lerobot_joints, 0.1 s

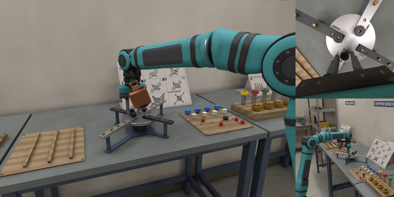R joints -20 13 85 0 82 -146, 742 252 95, 0 0 -100, -23 -97 0, 33. Camera -25 487 412, 89 -35 -30, -37 -93 -2
{"j1.pos": -20.3, "j2.pos": 12.5, "j3.pos": 85.5, "j4.pos": 0.1, "j5.pos": 81.7, "j6.pos": -146.3, "grip.pos": 30}

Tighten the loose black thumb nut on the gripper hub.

{"j1.pos": -20.3, "j2.pos": 12.6, "j3.pos": 85.4, "j4.pos": 0.1, "j5.pos": 81.7, "j6.pos": -146.3, "grip.pos": 11}
